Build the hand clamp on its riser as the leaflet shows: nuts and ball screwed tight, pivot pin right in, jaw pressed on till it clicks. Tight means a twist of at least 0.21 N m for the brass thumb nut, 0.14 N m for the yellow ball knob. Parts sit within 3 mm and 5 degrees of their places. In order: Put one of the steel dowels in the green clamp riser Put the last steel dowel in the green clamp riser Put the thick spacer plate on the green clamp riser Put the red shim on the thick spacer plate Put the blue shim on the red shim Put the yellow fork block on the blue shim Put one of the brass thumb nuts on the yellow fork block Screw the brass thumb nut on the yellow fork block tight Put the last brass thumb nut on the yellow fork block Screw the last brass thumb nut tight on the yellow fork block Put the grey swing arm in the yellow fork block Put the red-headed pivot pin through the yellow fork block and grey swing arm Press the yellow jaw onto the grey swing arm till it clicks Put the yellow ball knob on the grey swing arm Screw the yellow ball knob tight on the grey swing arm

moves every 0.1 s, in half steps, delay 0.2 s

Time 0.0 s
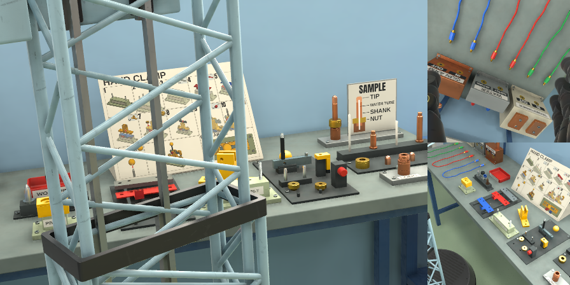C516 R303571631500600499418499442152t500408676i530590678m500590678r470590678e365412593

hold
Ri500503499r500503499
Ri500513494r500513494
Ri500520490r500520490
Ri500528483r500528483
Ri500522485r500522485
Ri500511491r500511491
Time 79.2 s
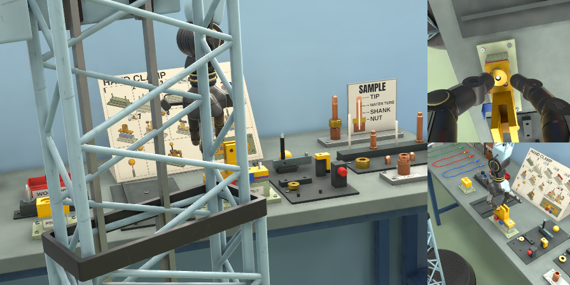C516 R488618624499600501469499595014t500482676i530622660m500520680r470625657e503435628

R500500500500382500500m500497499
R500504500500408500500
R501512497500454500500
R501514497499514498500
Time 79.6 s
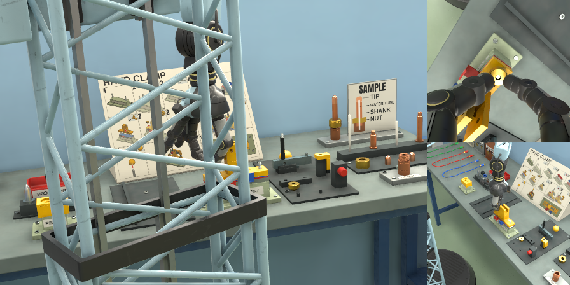C516 R488618624498600500416499554011t500482676i530622660m500516678r470625657e495435631

R499510498499570498500
R500508500500606500500
R502508499500620500500
R501508497500624500500e556514477
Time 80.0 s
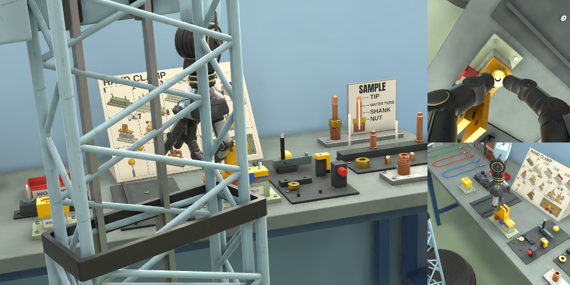C516 R488619624499600501447499585010t500482676i530622660m500515677r470625657e497435631

R501508497500624500500
R501508497498622501500t500503499i500503497m500498500r500499501
R501508497499622503500t500506498i500500499m500494498r500495505
R499504498500598500500t500508497i500496503m500489496r500493506e564518463
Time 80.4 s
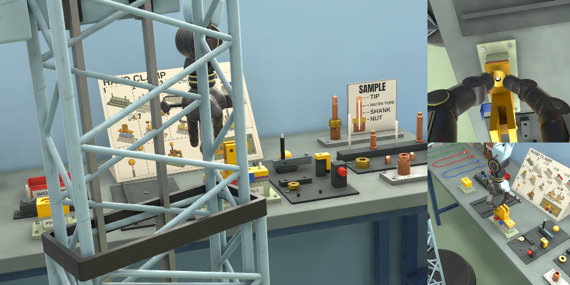C516 R488619624500600501517499598010t500482676i530621660m500516677r470625657e507437626

R499496498500554500500t500508497i500493505m500488496r500493506
R499492498500492500500i500494504r500492506
R499494498498434501500i500497502m500489496r500492506
R498496496498396501500t500503499i500499500m500492497r500492506
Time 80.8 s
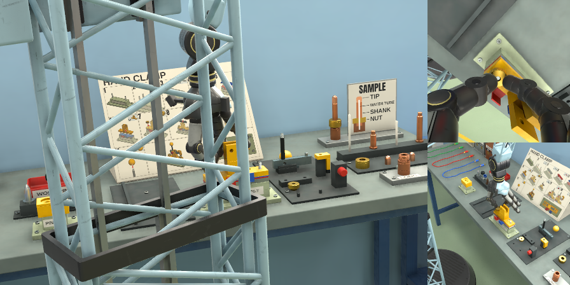C516 R488618624500600502548499588006t500486674i530608670m500515677r470615665e514438621

R499498498500384500500t500501500i500502498m500495498r500492505
R500498500500382500500t500494502i500518486m500507503r500512490
R500498500500382500500m500506503r500515488
R500500500499382498500e454496525
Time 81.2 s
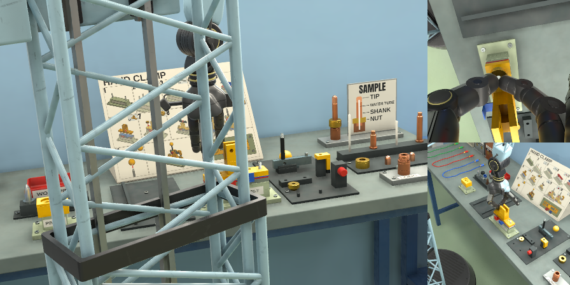C516 R488618624498600501469499595003t500486675i530611668m500512677r470615665e503435628

R499502498499382498500i500508493
R500506500500408500500i500508493m500501500
R500512500500452500500i500503497
R501514497499514498500i500505496
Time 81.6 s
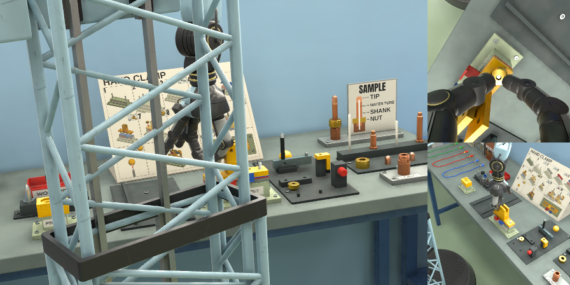C516 R488618624498600500416499554008t500483675i530620661m500514678r470624657e495435632

R501512497499570498500
R502512499500608500500m500503502
R504510498500622500500m500504503
R504510498498624501500m500505504e551514477
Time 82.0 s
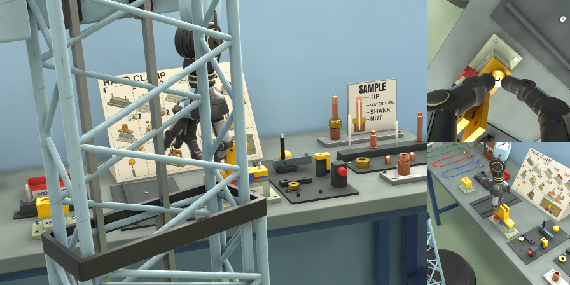C516 R488619624499600501438499578007t500483675i530624657m500513676r470624657e498435631

R502510499498624501500t500499501e556516474
R501510497500624500500m500504505e563520470
R501510497500622500500m500505505e570524465
R501506497498598501500m500506505e558520469
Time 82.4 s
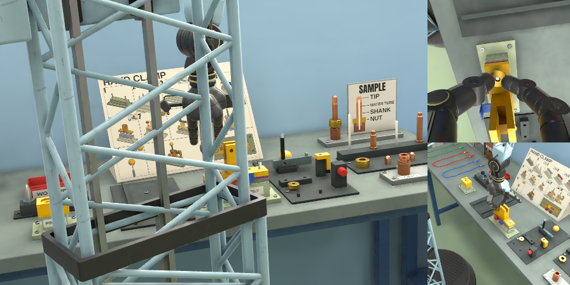C516 R488619624499600502517498598008t500482676i530624657m500513676r470624657e508436625

R501500497498554501500m500507504
R499498498498494501500
R502500499498436501500m500507503
R500500500498398501500
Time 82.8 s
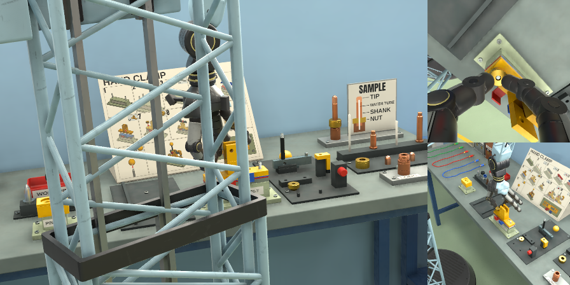C516 R488618624500600502553499585009t500482676i530624657m500514679r470624657e515437621

R500500500499384498500m500502500e437490534
R500500500499382498500m500497498
R501500497500382500500m500496497
R500500500500382500500
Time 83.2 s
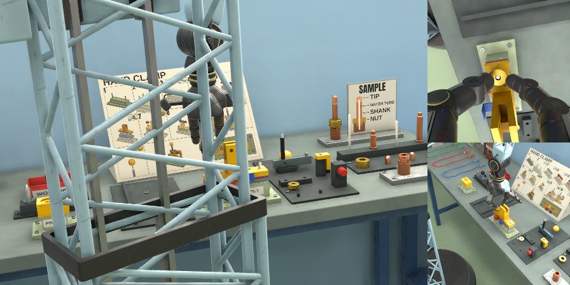C516 R488618624499600500469499595013t500482676i530624657m500518680r470624657e503435628

R500500500499384498500
R498500501499408498500
R498500501500452500500
R502500499
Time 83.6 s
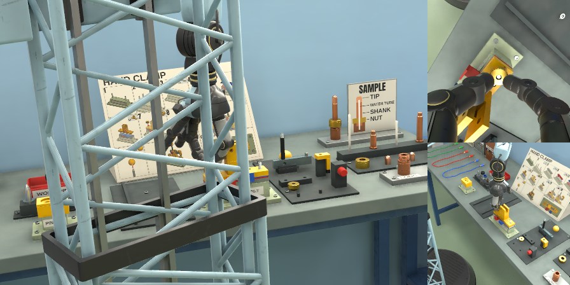C516 R488618624499600500416499554011t500482676i530624657m500516678r470624657e494434632

hold
hold
hold
hold
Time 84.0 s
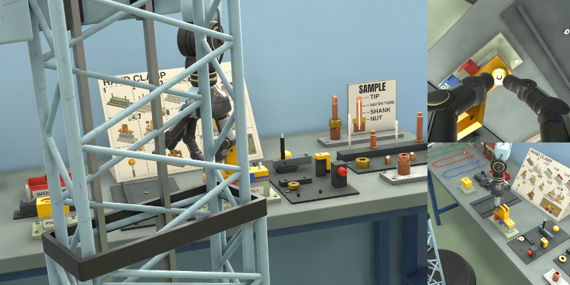C516 R488618624498600500413499549011t500482676i530624657m500516678r470624657e494434632

R499508498
R499514498500508500500
R497512499499546498500e519514497
R500508500499588498500t500501499e535510488
